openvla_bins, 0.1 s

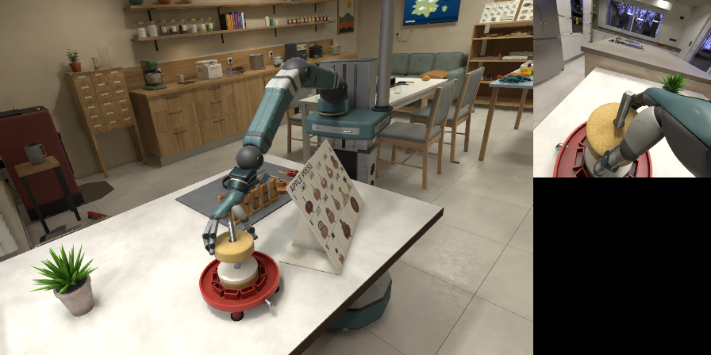R -88 172 829, 26 96 -1, -88 24 -40, 96, tips 17 -13 122, 22 107 123, 4 104 126. Base. Camera 656, -9 -90 -42

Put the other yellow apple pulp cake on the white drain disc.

129 138 133 128 128 128 233 128 127 128 127 127 128 128 128 128 128 128 128
